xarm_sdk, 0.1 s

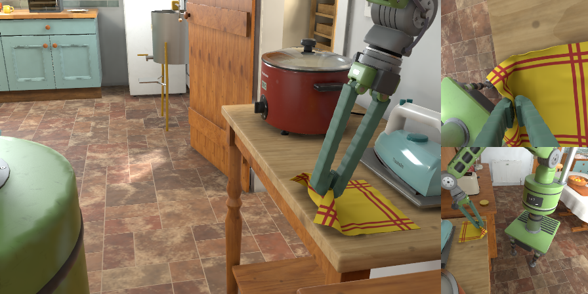R 649 -192 929, -22 23 -95, 66 -68 -32, 2. Camera -81 -431 1287, 78 50 -36, 54 -84 1
arm.set_servo_cartesian([648.7, -192.4, 929.2, -161.5, 0.0, 44.5])
arm.set_gripper_position(10)

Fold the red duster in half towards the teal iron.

arm.set_servo_cartesian([663.5, -208.9, 936.0, -163.2, -0.1, 44.5])
arm.set_gripper_position(0)
